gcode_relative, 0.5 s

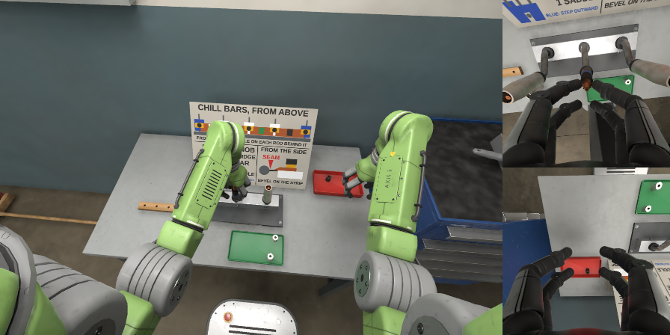R 473 -288 1024, 0 0 -100, -1 100 0, 40, tips 18 -28 147, 18 28 147, -18 28 146, -18 -28 146. L 459 96 979, 0 0 -100, -15 -99 0, 13, tips 18 15 146, 18 -14 146, -18 -14 146, -18 14 145. Base. Head 5 55. Camera 105 6 1631, 57 5 -82, 9 -100 0

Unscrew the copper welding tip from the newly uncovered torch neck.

T2 G91 G1 X0.0 Y0.0 Z0.0 A0.0 B0.0 C0.0 S0.0
T2 M100 (thumb) 0.0 -12.4 -4.8
T2 M100 (index) 0.0 15.2 -6.1
T2 M100 (middle) 0.0 14.8 -6.0
T2 M100 (ring) 0.0 -13.9 -6.0
